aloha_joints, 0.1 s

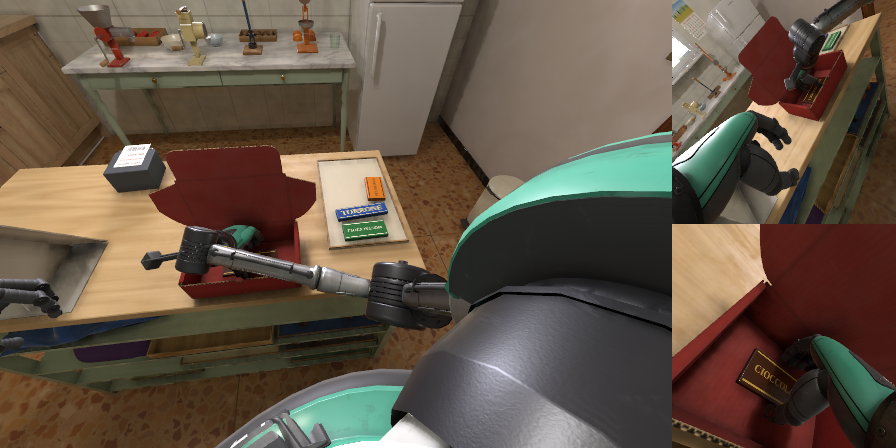R joints 28 7 -47 89 -15 -97 65, 480 -65 847, -8 -15 -99, 89 -45 0, 68, tips 15 5 124, 21 89 126, 4 89 126, -13 90 121, -28 91 108. L joints 14 59 -10 111 90 -68 -41, 436 242 996, 6 -12 -99, -47 87 -13, 36, tips 15 -22 124, 24 -72 126, 6 -72 125, -10 -40 66, -21 -39 60. Torso joints 337. Base. Head -35 48. Camera 83 -45 1390, 52 -38 -77, -57 -82 2
[0.247, 1.028, -0.176, 1.934, 1.576, -1.187, -0.709, 0.37, 0.015, -0.022, 0.124, 0.024, -0.072, 0.126, 0.006, -0.072, 0.125, -0.010, -0.040, 0.066, -0.021, -0.039, 0.060, 0.488, 0.120, -0.821, 1.550, -0.258, -1.697, 1.129, 0.71, 0.015, 0.005, 0.124, 0.021, 0.089, 0.126, 0.004, 0.089, 0.126, -0.013, 0.090, 0.121, -0.028, 0.091, 0.108, 0.337, 0.000, 0.000, 0.000, -0.604, 0.838]

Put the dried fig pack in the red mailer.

[0.248, 1.027, -0.178, 1.933, 1.574, -1.187, -0.709, 0.38, 0.015, -0.022, 0.124, 0.024, -0.073, 0.125, 0.006, -0.073, 0.125, -0.010, -0.040, 0.066, -0.021, -0.039, 0.060, 0.476, 0.118, -0.799, 1.591, -0.275, -1.724, 1.100, 0.72, 0.015, 0.005, 0.125, 0.021, 0.088, 0.125, 0.004, 0.089, 0.126, -0.013, 0.090, 0.122, -0.028, 0.091, 0.109, 0.338, 0.000, 0.000, 0.000, -0.603, 0.838]
